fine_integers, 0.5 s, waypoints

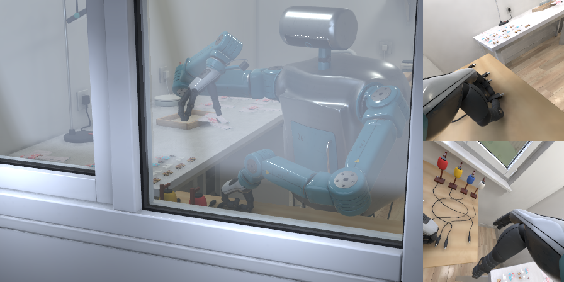R 420 -202 259, 0 0 -100, 100 0 0, 96, tips 15 -12 123, 21 106 124, 4 106 125. L 389 -52 -4, -30 -16 -94, -48 88 0, 4, tips 18 -32 106, 18 -60 108, 6 -43 74. Camera 1492 1546 703, -52 -82 -25, -84 54 -1
42035,-20178,25852,-22212,-22211,5,9600,1501,-1191,12311,2123,10561,12426,403,10615,12531,38937,-5187,-423,6961,-27165,1223,398,1774,-3243,10594,1827,-5962,10767,622,-4321,7426

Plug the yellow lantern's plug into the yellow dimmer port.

42059,-20183,25858,-22217,-22205,-1,9600,1501,-1190,12311,2123,10560,12426,403,10614,12531,38936,-5198,196,6963,-27156,1207,47,1776,-3457,10466,1861,-5526,10648,622,-4321,7176
